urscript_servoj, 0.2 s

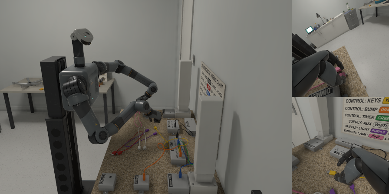R joints 20 12 -47 104 14 -63 62, 512 117 90, -13 52 -85, 99 14 -6, 11, tips 16 27 124, 25 66 125, 6 43 74, -13 40 67. L joints 48 78 -78 69 -83 96 9, 396 482 36, -2 13 -99, 99 12 0, 9, tips 17 -29 123, 25 -64 125, 6 -44 75, -13 -40 66. Torso joints 647. Base. Camera 497 -1399 808, -3 94 -34, 100 3 0
servoj([0.3532, 0.2038, -0.8179, 1.8155, 0.2499, -1.1045, 1.0769]) # right
rq_move(225) # right
set_thumb([0.016, 0.027, 0.124]) # right
set_index([0.025, 0.066, 0.125]) # right
set_middle([0.006, 0.043, 0.074]) # right
set_ring([-0.013, 0.040, 0.067]) # right
servoj([0.8352, 1.3588, -1.3605, 1.2092, -1.4483, 1.6736, 0.1543]) # left
rq_move(231) # left
set_thumb([0.017, -0.029, 0.123]) # left
set_index([0.025, -0.064, 0.125]) # left
set_middle([0.006, -0.044, 0.075]) # left
set_ring([-0.013, -0.040, 0.066]) # left
set_torso([0.647])
set_base([0.000, 0.000, 0.0000])

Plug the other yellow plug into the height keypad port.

servoj([0.4587, 0.2112, -0.9276, 1.6680, 0.2558, -1.0247, 1.2255]) # right
rq_move(226) # right
set_index([0.025, 0.065, 0.125]) # right
set_middle([0.006, 0.044, 0.074]) # right
set_ring([-0.013, 0.040, 0.066]) # right
servoj([0.8350, 1.3594, -1.3604, 1.2101, -1.4478, 1.6735, 0.1549]) # left
set_index([0.026, -0.065, 0.124]) # left
set_middle([0.006, -0.044, 0.074]) # left
set_base([0.000, 0.000, -0.0006])
